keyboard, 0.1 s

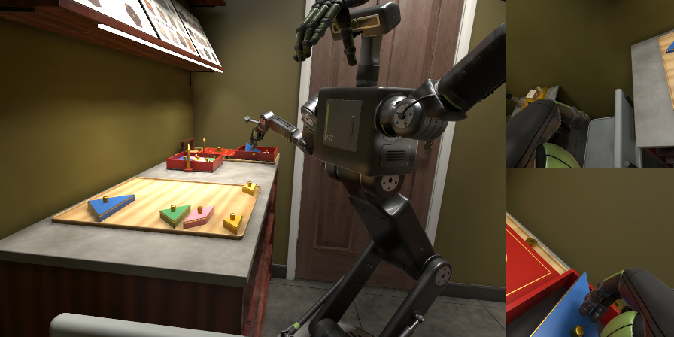R 15 259 1809, -17 96 23, -16 -26 95, 26, tips 15 26 125, 24 67 125, 6 67 125, -10 40 66, -21 39 60. L 136 -81 634, 0 100 0, 93 0 38, 96, tips 15 12 123, 21 -106 124, 4 -106 125, -13 -107 122, -28 -104 102. Base. Camera 1196, 1 22 98, 100 -4 0

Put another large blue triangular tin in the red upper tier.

R> f2
